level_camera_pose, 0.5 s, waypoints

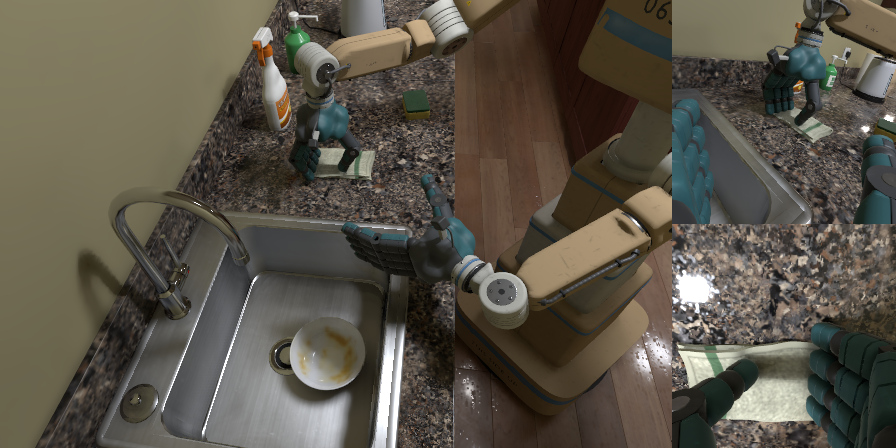R -82 748 823, -1 100 0, -99 -2 17, 51, tips 0 -40 180, 43 37 184, 14 37 184, -14 37 184, -43 37 184. L 63 661 566, -57 11 81, 78 -23 58, 156, tips 0 97 180, 43 -93 183, 14 -93 183, -14 -93 183, -43 -93 183. Camera 1650, -6 77 64, 100 8 0
R480687456499600500401498517051t500500500i500500500m500500500r500500500l500500500 L516665392443511581578477558156t500500500i500500500m500500500r500500500l500500500

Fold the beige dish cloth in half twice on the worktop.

R479688456498600500401498517052
